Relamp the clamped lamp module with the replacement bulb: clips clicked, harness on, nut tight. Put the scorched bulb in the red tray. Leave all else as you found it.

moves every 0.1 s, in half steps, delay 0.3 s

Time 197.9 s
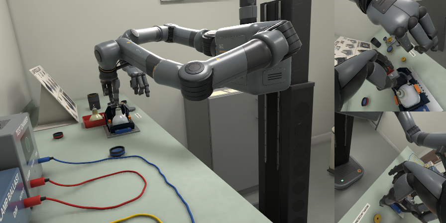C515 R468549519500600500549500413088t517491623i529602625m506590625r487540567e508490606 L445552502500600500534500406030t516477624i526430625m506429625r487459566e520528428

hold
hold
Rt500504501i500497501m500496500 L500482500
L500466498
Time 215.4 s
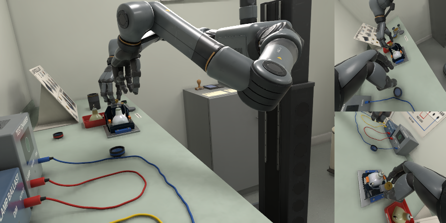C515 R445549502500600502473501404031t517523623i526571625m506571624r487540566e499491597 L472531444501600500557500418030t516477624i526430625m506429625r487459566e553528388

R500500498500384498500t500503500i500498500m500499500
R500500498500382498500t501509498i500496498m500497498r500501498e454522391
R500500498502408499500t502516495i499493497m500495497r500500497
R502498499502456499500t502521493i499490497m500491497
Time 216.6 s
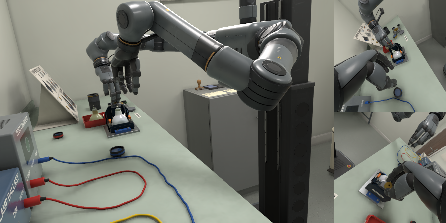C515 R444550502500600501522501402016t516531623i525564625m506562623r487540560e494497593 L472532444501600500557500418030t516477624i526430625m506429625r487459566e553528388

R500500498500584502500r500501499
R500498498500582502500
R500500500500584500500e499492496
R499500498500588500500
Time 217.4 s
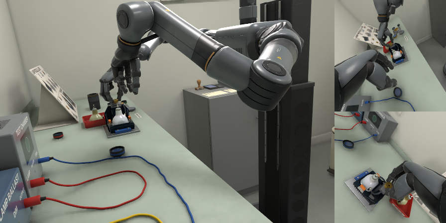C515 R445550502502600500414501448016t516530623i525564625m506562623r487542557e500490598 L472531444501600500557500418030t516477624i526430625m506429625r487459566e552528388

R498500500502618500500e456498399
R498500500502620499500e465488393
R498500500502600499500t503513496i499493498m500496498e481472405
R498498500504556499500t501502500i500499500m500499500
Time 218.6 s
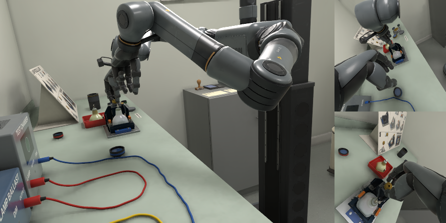C515 R445549501500600500444500583022t515527623i525567625m506565623r487542557e487486566 L472532444501600500557500418030t516477624i526430625m506429625r487459566e553528388

R500500500500482500500m500502500
R500500500500436500500m500501500r500500503e515490551
R501500502500398500500
R503498503500384500500
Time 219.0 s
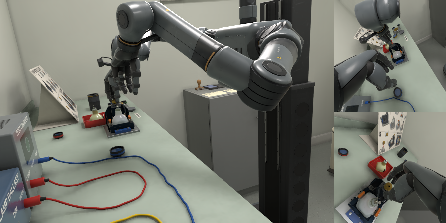C515 R445549501500600499444500583032t517522623i526571625m506570624r487540563e487486566 L472532444501600500557500418030t516477624i526430625m506429625r487459566e553528388

R501500502498382500500e543502598
R500500500498382500500
R500500500498386500500
R500498500498396500500
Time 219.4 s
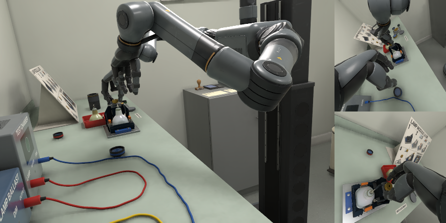C515 R445549501501600500402501521032t517522623i526571625m506571624r487540566e494485586 L472531444501600500557500418030t516477624i526430625m506429625r487459566e553528388

R500498502498404500500e527496533
R500498502498412501500
R498498500498418501500
R498500500498422500500
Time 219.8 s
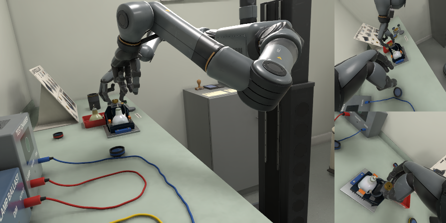C515 R445550502501600501418502443032t517522623i526571625m506571624r487540566e501486598 L472532444501600500557500418030t516477624i526430625m506429625r487459566e553528388

R499500498500420498500e477536486
R500498498500414498500e462568477
R500500500499408498500t500503500i500496500m500497500
R500500502499396498500t500509500i499491500m500491500
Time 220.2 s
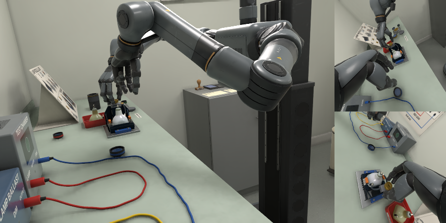C515 R445550502500600501466501406032t517522623i526571625m506571624r487540566e500489597 L472531444501600500557500418030t516477624i526430625m506429625r487459566e553528388

R500498498500386498500t500502500i500499500m500499500
R503500497502382499500t501508499i500496499m500497499r500500499
R500500498502394499500t501513496i500494497m500496497r500500497e466516400
R502500500500434498500t502524492i499487496m500488496
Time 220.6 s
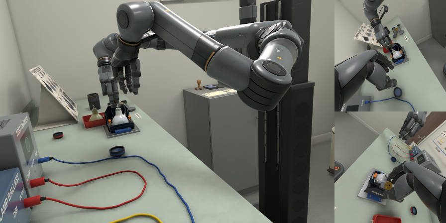C515 R444549502500600500539500408023t517527624i525566625m506566625r487540566e490501585 L472531444501600500557500418030t516477624i526430625m506429625r487459566e553528388

R502498500502490500500r500500497
R502498500502552500500m500493498r500500497
R502498500502596500500t502520493r500500497e531484587
R502498500500614500500t502513496i499493498m500497499r500500497
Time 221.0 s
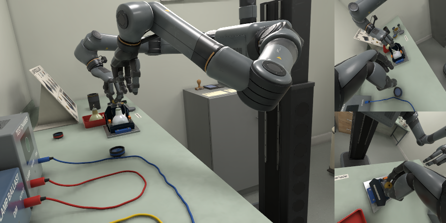C515 R444550502500600500584500446016t517530623i525564624m506562623r487540564e485503572 L472532444501600500557500418030t516477624i526430625m506429625r487459566e553528388

R502498500500616500500t503516495i499492498m500495498r500500497e552462592
R500498498500606500500t504518495i499490498m500494498
R500500498498594500500t504520493i499489497m500492497r500501498e540462548
R500500500498588500500m500493497
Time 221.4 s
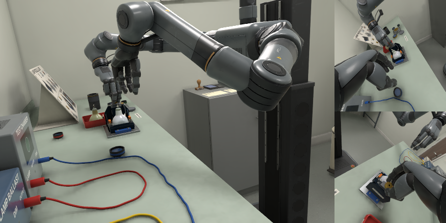C515 R444550502500600501540501408016t516531623i525564624m506563623r487540561e491501587 L472532444501600500557500418030t516477624i526430625m506429625r487459566e553528388

R500500500500582502500t503522492i499488496m500492497r500501499
R500500498500582502500t503522493r500501499
R500500498500582500500e504484499
R499500498500586500500
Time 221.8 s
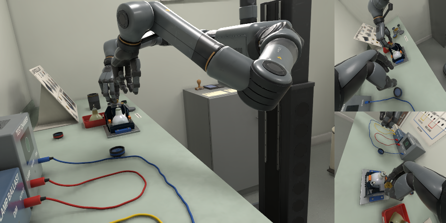C515 R445550502501600501460501408016t517531623i525564624m506562623r487541558e501492599 L472531444501600500557500418030t516477624i526430625m506429625r487459566e553528388

R499500498500592500500t504522493r500501499
R498500500500602500500
R498500500500612500500e456496432
R498500500502618500500
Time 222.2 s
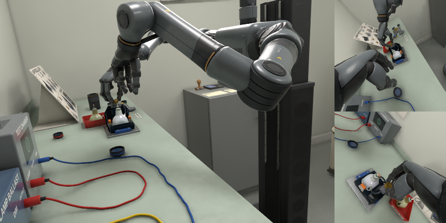C515 R445550502501600500414501449016t516530623i525564624m506562623r487542557e499490597 L472531444501600500557500418030t516477624i526430625m506429625r487459566e552528388

R498500500502620500500
R498500500502618499500e460502398
R498502500502612499500t504518494i499491497m500493497e477472396
R500500500502576499500t502507498i500497499m500497499e493462426
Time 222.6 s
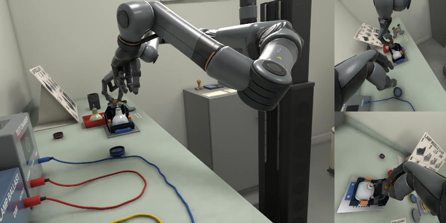C515 R445550501500600499405501531016t516530623i525563624m506562623r486543556e490490581 L472531444501600500557500418030t516477624i526430625m506429625r487459566e553528388

Rt500499500i500501500m500501500
R500500502502506499500i500501500m500501500e502486490
Rt500498500i500501500m500502500e501492494
Rt500499500i500502500m500503500
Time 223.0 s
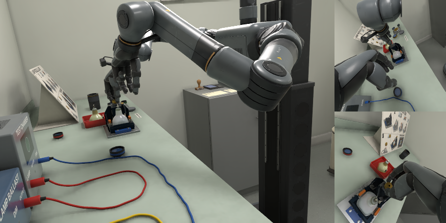C515 R445550501500600499443501582017t516530623i525564624m506563624r486543556e487485566 L472532443501600500557500418030t516477624i526430625m506429625r487459566e552528388

Rt501495500i500505500m500505500r500500501
Rt501494500i501505500m500505500r500499505
Rt501496500m500504501
Rm500503501r500499505
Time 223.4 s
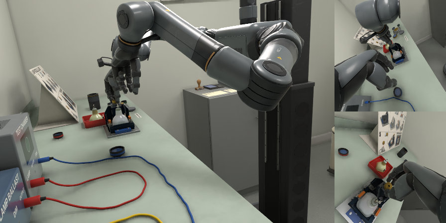C515 R445550501500600499444500583022t515527623i525566624m506565624r486543556e487484566 L472532444501600500557500418030t516477624i526430625m506429625r487459566e553528388

Rr500499505
Rr500499505
Rr500499504
hold
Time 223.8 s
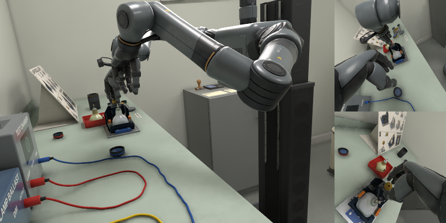C515 R445550501500600500444500583031t516522623i526571624m506570624r487541562e487485566 L472532444501600500557500418030t516477624i526430625m506429625r487459566e552528388

R500500500
R500500500500494500500
R500500500500456500500
R500500502498410500500
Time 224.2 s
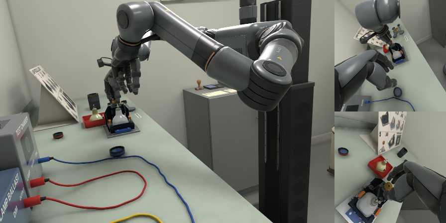C515 R445550501500600500444500583032t516522623i526571624m506571624r487540566e487485566 L472532444501600500557500418030t516477624i526430625m506429625r487459566e552528388

R501500504498388500500e532496598
R501498502498382500500
R502498500498380501500e546504593
R500500500500382502500
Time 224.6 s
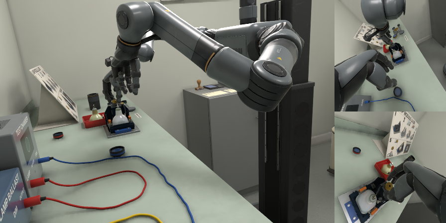C515 R445550501501600500414501550032t516522623i526571624m506571624r487540566e491484579 L472532443501600500557500418030t516477624i526430625m506429625r487459566e553528388

R500498500498392500500
R500498500498404500500
R500498500498410501500
R498498500498418500500
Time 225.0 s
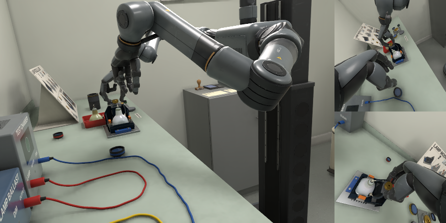C515 R445550502501600501406501466032t516522623i526571624m506571624r487540566e500485596 L472531444501600500557500418030t516477624i526430625m506429625r487459566e552528388

R498498500498424500500
R498500500498422500500
R498498500500418500500e471548483
R500498498500412498500e461568472
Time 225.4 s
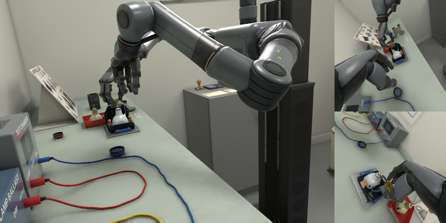C515 R445550502500600501447501415032t516522623i526571624m506571624r487540566e501486598 L472531444501600500557500418030t516477624i526430625m506429625r487459566e553528388

R500500500500402498500t500506500i500495500m500494500
R500498500500390498500t500512500i499489500m500489500
R500498498500384498500t501504500i500499500m500499500
R500500498500382498500t501510497i500496499m500496498r500500498e457524393
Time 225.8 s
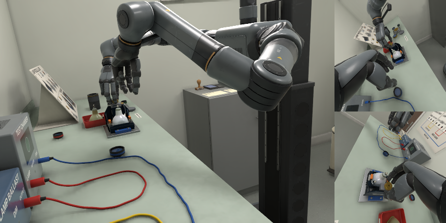C515 R444550502500600501508501400032t516522623i526571624m506571624r487540566e494497592 L472532444501600500557500418030t516477624i526430625m506429625r487459566e553528388

R502500499500412498500t502517494i500493497m500494496r500500497
R502498499502460499500t502521492i499490497m500491496
R502498499502522500500r500500497
R502498499502578500500t501521493i499490497m500493497r500500497e521486569
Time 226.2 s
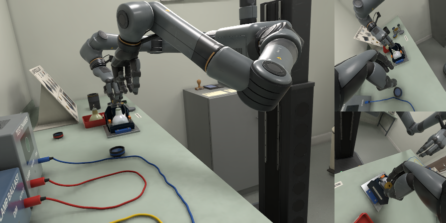C515 R444550502500600500579500439019t517529623i525566624m506564624r487540566e485503573 L472532444501600500557500418030t516477624i526430625m506429625r487459566e552528388

R502498500502610500500m500493498
R502498500500618500500r500500497
R502498499500612500500t503520493e551464582
R500498498500598500500e546454558
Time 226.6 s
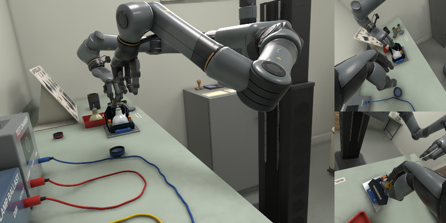C515 R444550502500600501559501419016t517531623i525565624m506563623r487540562e489500584 L472531444501600500557500418030t516477624i526430625m506429625r487459566e552528388

R498498500500590502500r500501498
R500500500500584502500
R500500498498582501500
R499498498498582500500r500501499e509482504
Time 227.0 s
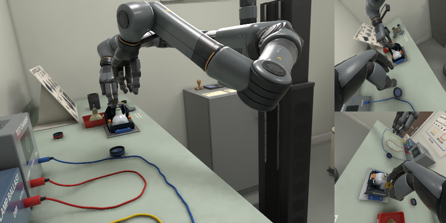C515 R445550502501600502484502401016t517531623i525565624m506563623r487540559e499492597 L472531444501600500557500418030t516477624i526430625m506429625r487459566e552528388

R499500498500584500500
R499500498500588500500
R499500498500596500500e473498465
R499500498500608500500
